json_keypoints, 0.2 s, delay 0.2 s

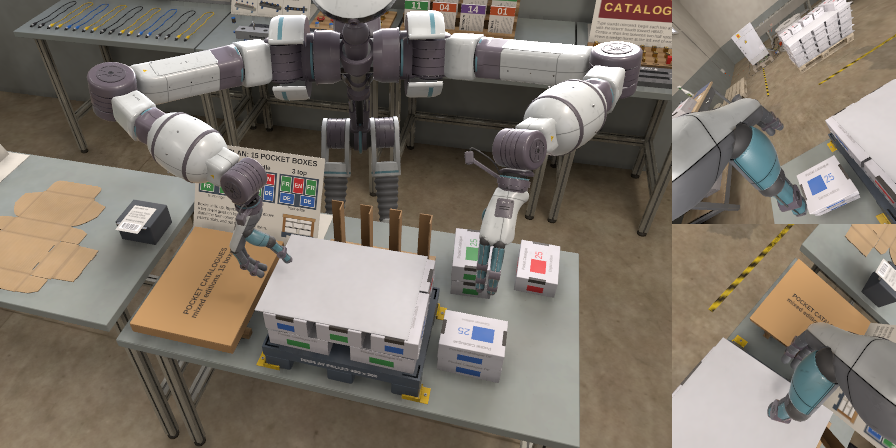R 610 -216 948, 11 60 -79, -14 -78 -61, 74, tips 21 10 153, 30 104 155, 5 105 155. L 741 289 1086, 0 -1 -100, -97 25 0, 119, tips 22 14 152, 30 -130 153, 6 -130 155. Base. Camera 1657 38 2035, -74 -6 -67, -4 100 -5
{"right": {"points": [596.7, -288.1, 1042.9, 616.1, -179.6, 976.2, 603.1, -253.2, 919.0], "thumb": [21.0, 9.9, 153.5], "index": [29.7, 104.4, 154.8], "middle": [5.3, 104.6, 154.7]}, "left": {"points": [740.7, 290.4, 1205.6, 673.7, 306.9, 1085.3, 808.2, 271.9, 1085.9], "thumb": [21.6, 13.6, 151.7], "index": [30.2, -129.8, 153.5], "middle": [6.3, -130.3, 154.6]}, "base": [0.0, 0.0, 0.000]}

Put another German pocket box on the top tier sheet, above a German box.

{"right": {"points": [616.6, -266.1, 1070.9, 601.6, -169.8, 981.9, 617.5, -269.8, 938.9], "thumb": [21.1, 3.0, 153.5], "index": [29.8, 113.0, 154.8], "middle": [6.3, 112.5, 154.7]}, "left": {"points": [740.5, 290.0, 1205.7, 673.6, 306.4, 1085.4, 808.1, 271.3, 1086.1], "thumb": [21.6, 13.3, 151.8], "index": [30.2, -129.9, 153.8], "middle": [6.3, -130.5, 154.6]}}
